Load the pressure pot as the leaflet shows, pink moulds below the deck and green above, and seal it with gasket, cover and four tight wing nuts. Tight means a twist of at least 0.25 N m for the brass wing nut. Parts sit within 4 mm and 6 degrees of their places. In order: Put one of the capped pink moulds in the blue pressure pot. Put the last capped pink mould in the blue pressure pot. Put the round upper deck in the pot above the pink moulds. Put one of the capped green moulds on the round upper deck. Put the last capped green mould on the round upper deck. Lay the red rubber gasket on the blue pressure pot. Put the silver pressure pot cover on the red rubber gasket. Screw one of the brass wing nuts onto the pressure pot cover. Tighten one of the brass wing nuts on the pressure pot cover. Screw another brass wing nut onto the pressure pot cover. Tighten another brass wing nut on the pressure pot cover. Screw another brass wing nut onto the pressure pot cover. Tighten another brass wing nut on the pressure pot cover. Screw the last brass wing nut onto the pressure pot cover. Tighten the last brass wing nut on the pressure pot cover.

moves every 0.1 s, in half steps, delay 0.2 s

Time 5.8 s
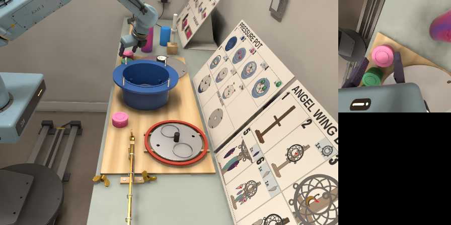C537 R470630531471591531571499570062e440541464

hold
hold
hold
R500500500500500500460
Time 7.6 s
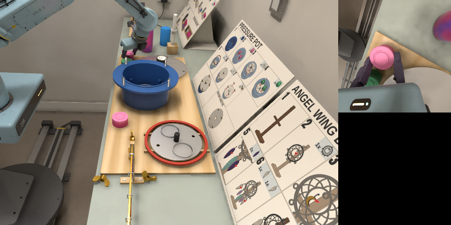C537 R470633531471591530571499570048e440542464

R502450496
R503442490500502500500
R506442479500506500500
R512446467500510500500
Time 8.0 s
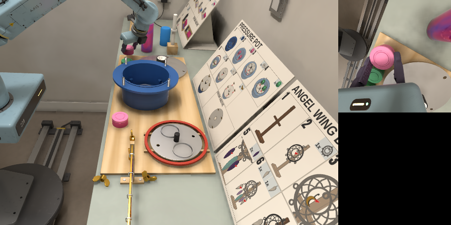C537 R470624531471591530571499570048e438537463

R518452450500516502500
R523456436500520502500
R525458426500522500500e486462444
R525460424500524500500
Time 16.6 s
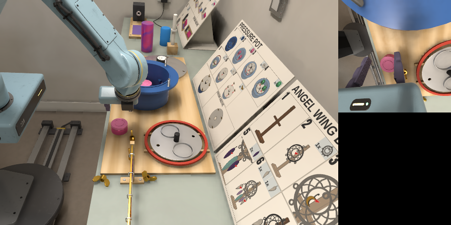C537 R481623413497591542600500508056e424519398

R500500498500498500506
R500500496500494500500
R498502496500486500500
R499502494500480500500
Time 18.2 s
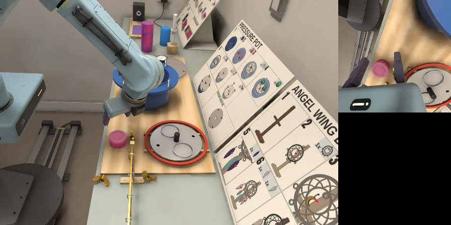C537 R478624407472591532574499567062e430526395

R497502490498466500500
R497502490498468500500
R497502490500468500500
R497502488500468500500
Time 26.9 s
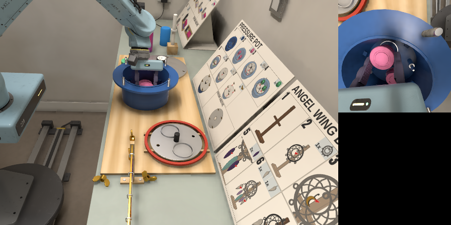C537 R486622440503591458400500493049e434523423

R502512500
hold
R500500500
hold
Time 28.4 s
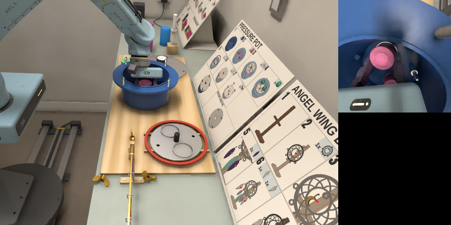C537 R486629440503591458400500492049e438527423

R500508502
hold
R500506500
hold
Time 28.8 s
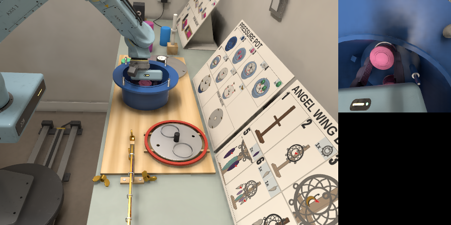C537 R486631440503591458400500492049e439528422

hold
R500506500500500502514
R500506500500500502507
hold
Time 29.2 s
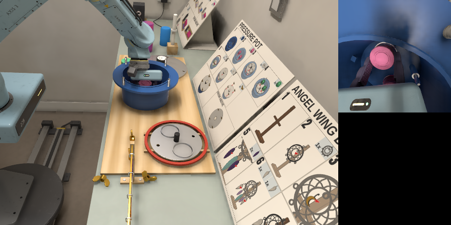C537 R486631440504591458400501492049e439528422

hold
hold
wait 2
R500496500
R500492500
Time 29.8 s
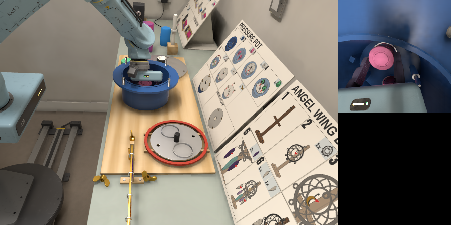C537 R486631440503591458400500492056e440529422

R498482500
R498470500
R496454500
R496444500
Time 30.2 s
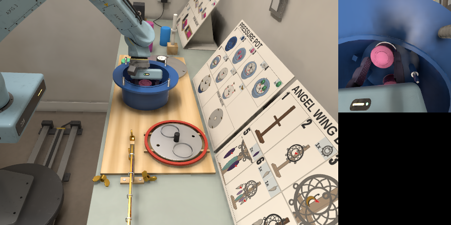C537 R486629440503591458400500492056e439528422

R498434502
R500428500
R505430494502500500500
R510434487504498500500
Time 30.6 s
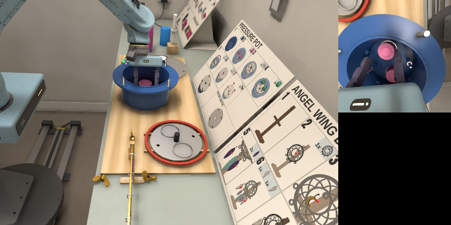C537 R485616440503591458400500492056e432521422

R517446476506494501500
R522456464510490501500
R532470447514488502500e489498452
R542478434516486502500e497508441
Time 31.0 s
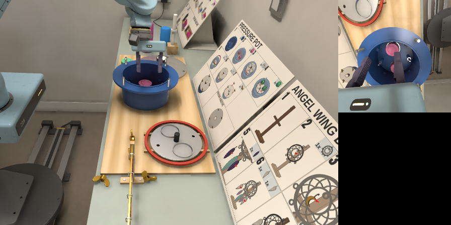C537 R488602436504592462401500489056e425515420

R548486429520484504500
R550492429522482504500
R549500427520482504500
R545504427518484504500
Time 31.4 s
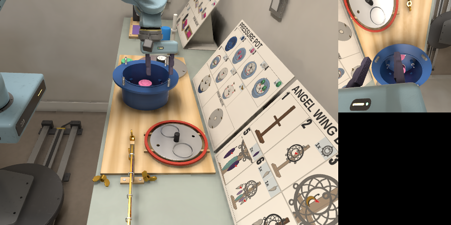C537 R497598423505597475403499478056e424516409

R542512428518486504500
R542522428517486506500
R540534432515488506500
R535544438513490506500
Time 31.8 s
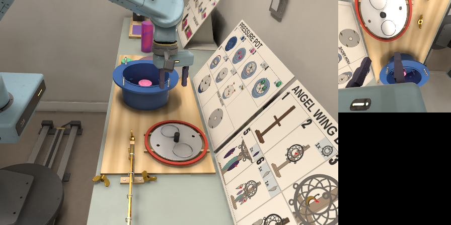C537 R507600407504599489406500466056e428523397

R528550447510492503500
R521552460508494503500
R513552477
R510554487504498500500e514536480
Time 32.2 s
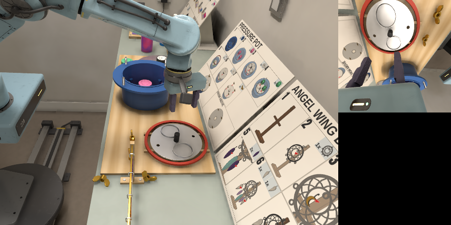C537 R514609394500600498409500459056e435535388

R505546494e510528483
R502534498e507518491
R500524502e504510496
R500518502e504508498
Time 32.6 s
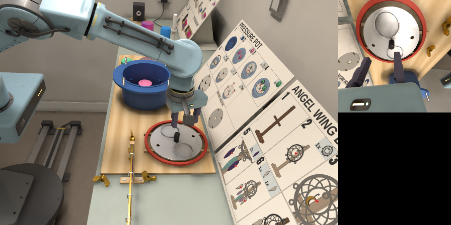C537 R516619392500600501409500458056e438543384

Re502504498
hold
hold
hold
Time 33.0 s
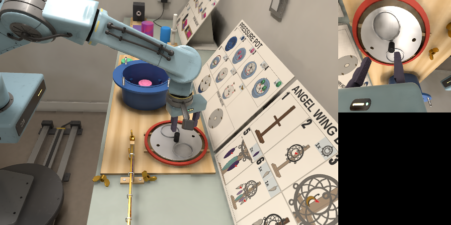C537 R516623392500600500409500458056e439545383

R500502500500500500472
R500506500
R500510500
R500514500
R500518500
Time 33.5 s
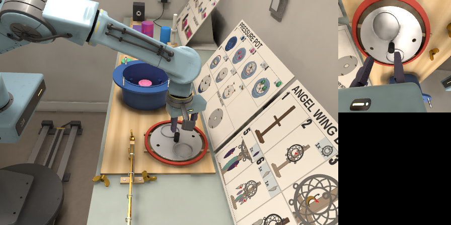C537 R516624392500600500409500458043e439545383

R500520500
R500522500
R500522500
R500520500
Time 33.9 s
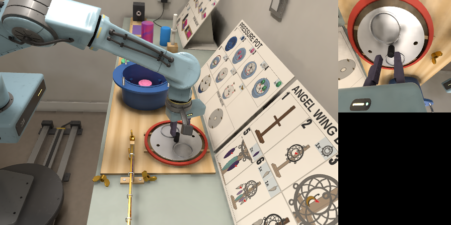C537 R516627392500600500409500458028e440547383

R500514500
R500508498
R500506498
hold
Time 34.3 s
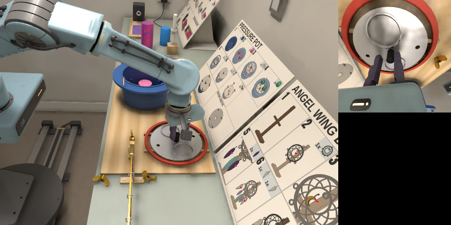C537 R516631392500600500409500458028e441549382

hold
hold
R500500502500500500472
hold
hold
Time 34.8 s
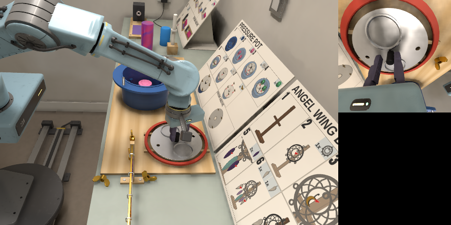C537 R516632392500600500409500458028e441549382

hold
hold
hold
hold
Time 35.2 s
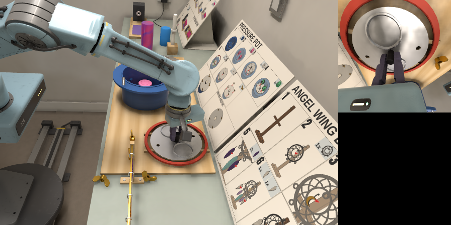C537 R516632392500600500409500458015e441549382

hold
R500494498
R500486498
R500474498
R500464500
R500452500
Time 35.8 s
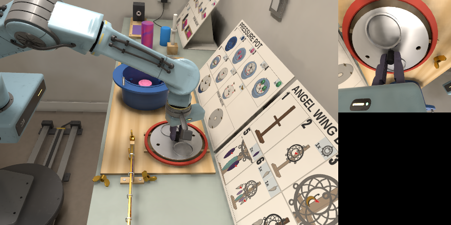C537 R516630392500600500409500458015e441548382

R500442500
R502438500
R502438500
R502438500
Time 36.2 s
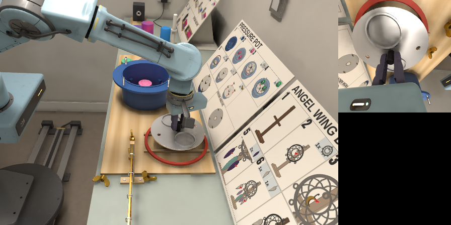C537 R516619392500600500409500458015e439544384

R500440500
R500442504e491482509
R497444510500502500500e491482509
R492452519500504500500
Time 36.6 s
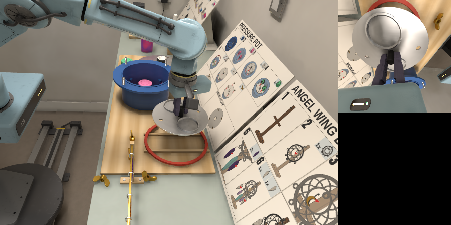C537 R516606392500600500409500458015e437538387

R486460531500506500500
R479474544500506500500
R476484556500508500500
R470492567500512500500
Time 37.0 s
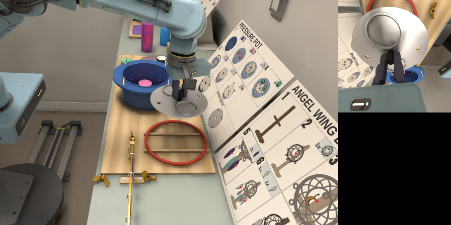C537 R514597397500600500408500461015e434533389

R466496571500512500500
R466498571500512500500
R468498573500512500500
R468500573500512500500e487478523
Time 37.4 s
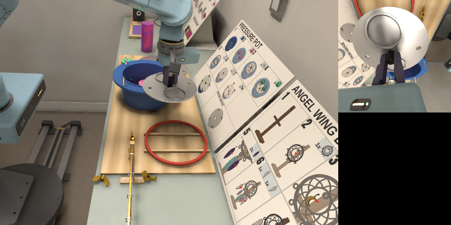C537 R507595411500600500405500469015e430526394

R468500573500512500500
R470498571500512500500
R471496573500512500500
R470496571500512500500
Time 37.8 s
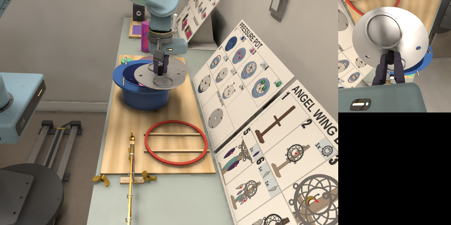C537 R500596427500600500402500478015e427521399

R468498569500512500500
R471504563500512500500
R476510556502510500500
R481516542502506500500
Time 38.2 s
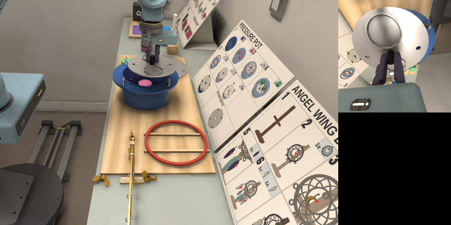C537 R493595442500600500401500487015e425517407

R486520531500504500500
R492528517
R499532508500502500500
R500528502
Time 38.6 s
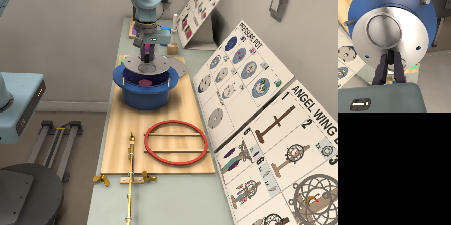C537 R489600451500600500400500491015e425516411

R498522500
R500516498
R500510498
hold
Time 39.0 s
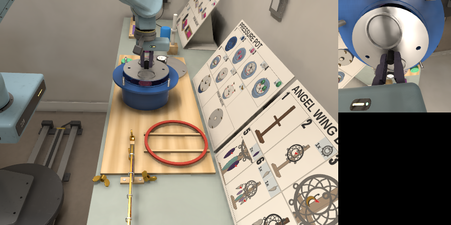C537 R489606451500600500400500492015e427518411

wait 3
R500500502
R500504502e505504494
R500508500
R502512498
